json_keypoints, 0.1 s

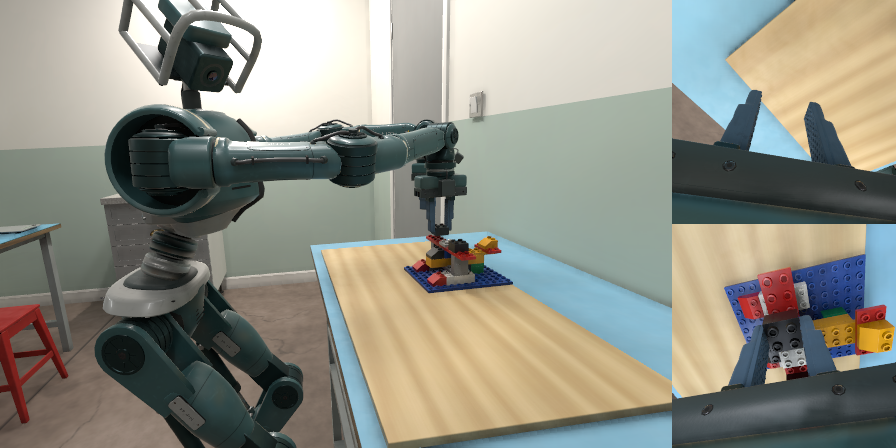R 573 28 124, 0 0 -100, 99 14 0, 31. L 599 242 143, 0 0 -100, -67 -74 0, 43. Base. Camera 319 -847 325, 1 98 -21, 100 -2 -5
{"right": {"points": [572.8, 27.7, 244.3, 547.7, 24.4, 124.3, 597.8, 31.6, 124.3]}, "left": {"points": [599.2, 241.8, 263.1, 578.2, 218.1, 143.2, 620.4, 265.0, 143.1]}, "base": [0.0, 0.0, 0.000]}

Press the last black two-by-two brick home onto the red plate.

{"right": {"points": [572.2, 30.1, 238.3, 562.4, 29.3, 118.3, 582.2, 32.2, 118.3]}, "left": {"points": [599.3, 241.1, 263.0, 578.3, 217.4, 143.0, 620.4, 264.3, 143.0]}, "base": [0.0, 0.1, 0.000]}
